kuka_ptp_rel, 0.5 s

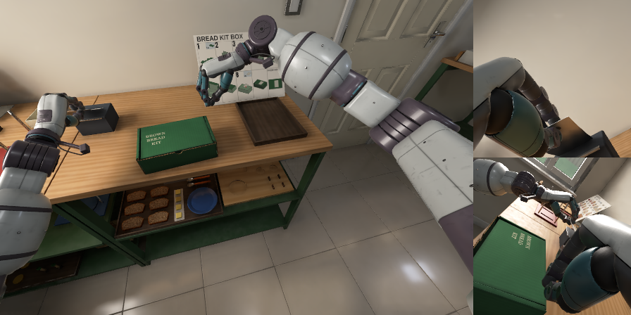R joints 102 38 -59 84 112 -68 -49, 807 -60 1005, 2 31 -95, 7 95 31, 0, tips 20 54 152, 29 65 154, 6 62 153. L joints 52 38 -9 103 -4 -24 43, 901 394 977, 86 2 -50, -50 -1 -86, 0, tips 22 -49 152, 29 -65 153, 6 -66 153. Torso joints 375. Base. Camera 232 -18 1325, 67 -16 -73, -23 -97 0

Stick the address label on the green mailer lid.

L: PTP_REL {A1 -0.93, A2 -1.36, A3 1.92, A4 0.68, A5 -1.76, A6 1.92, A7 -0.03}
